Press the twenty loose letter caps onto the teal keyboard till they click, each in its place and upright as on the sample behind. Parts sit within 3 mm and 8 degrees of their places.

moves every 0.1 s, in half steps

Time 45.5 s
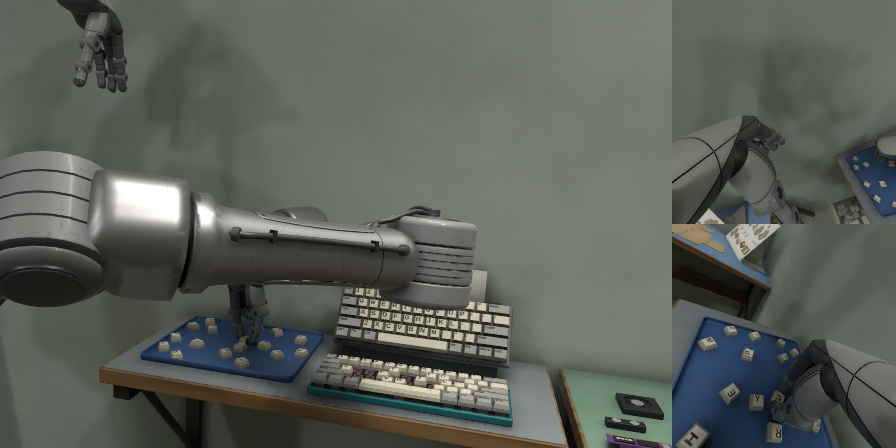C510 R467596510500600500430500572006t516534635i517566636m507547580r489543571e527537416 L406491501500600500494500400104t509510633i525388635m506387635r489387631e322466462

Rt500503499i500495499m500500499r500500499
Rt500503499m500500498r500501498
Rm500500497r500501497
Rm500500497
R499496499
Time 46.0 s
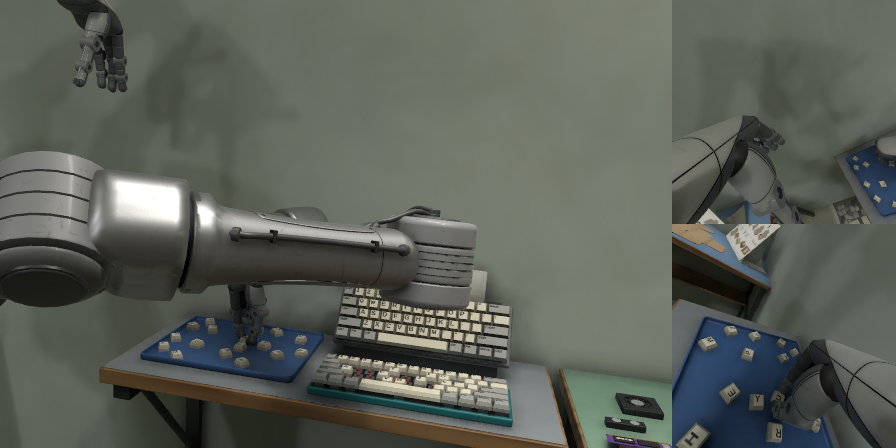C510 R467596510500600500430500572004t516535634i517564636m507547577r489544568e527537416 L406491501500600500494500400104t509510633i525388635m506387635r489387631e322466462

R499492499r500500499
R497484497t500503499
R497476497
R497472497
R499480499
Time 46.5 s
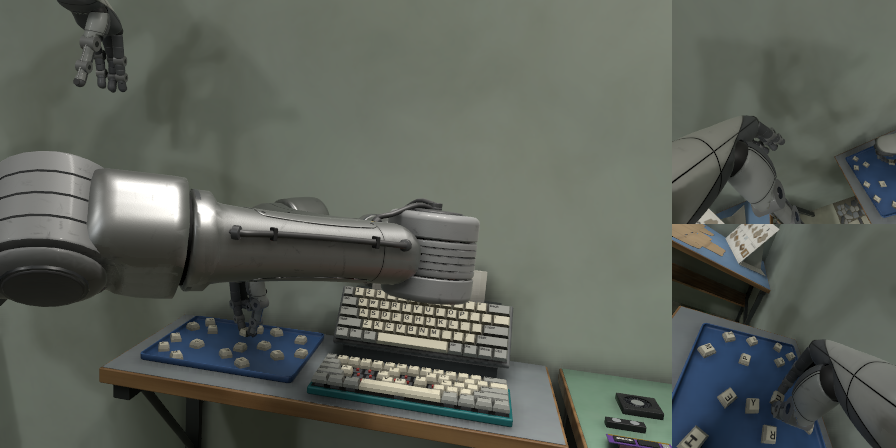C510 R466591510500600500430500572004t516535634i517563636m507547577r489544568e528535416 L406491501500600500494500400104t509510633i525388635m506387635r489387631e322466462

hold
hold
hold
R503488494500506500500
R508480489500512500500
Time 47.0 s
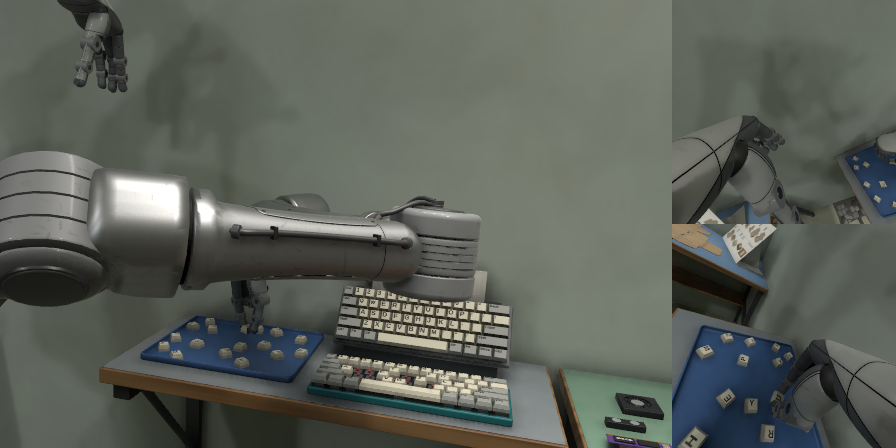C510 R467590510500600500433500574004t516535634i517563636m507547577r489544568e528534416 L406491501500600500494500400104t509510633i525388635m506387635r489387631e322466462

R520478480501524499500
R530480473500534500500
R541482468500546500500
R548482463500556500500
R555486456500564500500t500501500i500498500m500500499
